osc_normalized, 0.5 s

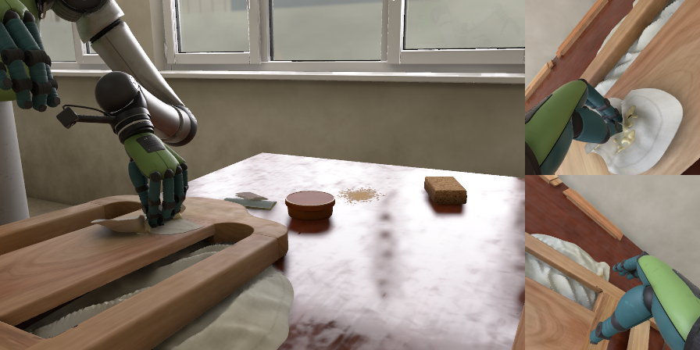R 624 0 287, 0 0 -100, 89 46 0, 96, tips 15 -12 123, 21 106 124, 4 106 125, -13 107 122, -28 104 102. L 471 204 59, 0 1 -100, -98 -21 0, 0, tips 15 -37 125, 22 -48 125, 7 -49 126, -12 -47 122, -28 -48 109. Camera 1257 -77 342, -82 51 -26, 53 84 -3

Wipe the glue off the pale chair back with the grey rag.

[0.000, 0.000, 0.000, 0.000, 0.000, 0.000, -1.00, 0.000, 0.000, 0.000, 0.000, 0.000, 0.000, 0.000, 0.000, 0.000, 0.000, 0.000, 0.000, 0.000, 0.000, 0.000, 0.049, -0.020, 0.000, 0.000, 0.000, 0.000, 1.00, 0.000, 0.000, 0.000, 0.000, 0.000, 0.000, 0.000, 0.000, 0.000, 0.000, 0.000, 0.000, 0.000, 0.000, 0.000]
